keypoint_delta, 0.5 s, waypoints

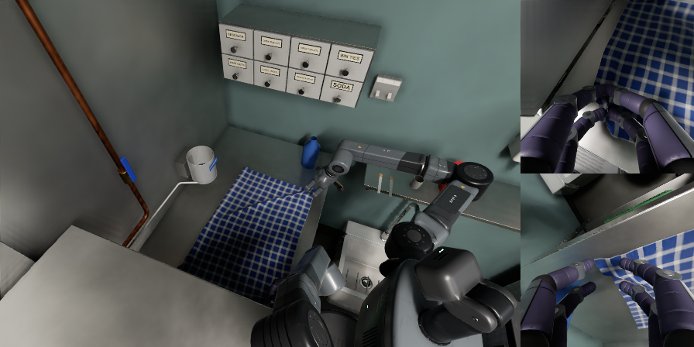R 281 1030 766, -18 95 24, -70 4 -71, 40, tips 22 -30 176, 22 29 176, -22 30 176, -22 -30 176. L 61 1039 261, -61 79 -3, -2 1 100, 0, tips 22 5 177, 22 -7 178, -22 -9 176, -22 10 177. Camera 1078, 1 77 64, 100 -1 0

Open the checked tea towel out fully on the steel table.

R507502494492498500490493516t500500500i500500500m500500500r500500500 L500500500500500504500499495t500474485i500539476m500535479r500462478
